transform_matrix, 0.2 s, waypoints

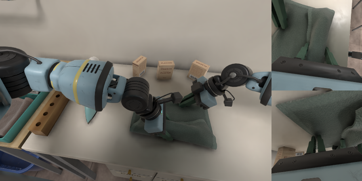R 547 -131 838, 1 57 -82, -100 0 -1, 8. L 421 -73 842, 0 -57 -82, -100 0 0, 53. Base. Head 9 49. Camera 200 12 1282, 65 10 -75, 15 -99 0
right matrix: 0.002 -1.000 0.009 0.547 -0.823 0.003 0.568 -0.131 -0.568 -0.008 -0.823 0.838; gripper: 0.008
left matrix: -0.002 -1.000 0.000 0.421 -0.824 0.002 -0.567 -0.073 0.567 -0.001 -0.824 0.842; gripper: 0.053
base: 0.000 0.000 0.000
head: 0.152 0.849

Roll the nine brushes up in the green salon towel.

right matrix: -0.001 -1.000 0.003 0.544 -0.824 0.003 0.566 -0.131 -0.566 -0.001 -0.824 0.835; gripper: 0.005
left matrix: -0.001 -1.000 -0.001 0.421 -0.825 0.001 -0.565 -0.073 0.565 0.001 -0.825 0.841; gripper: 0.052
head: 0.154 0.849
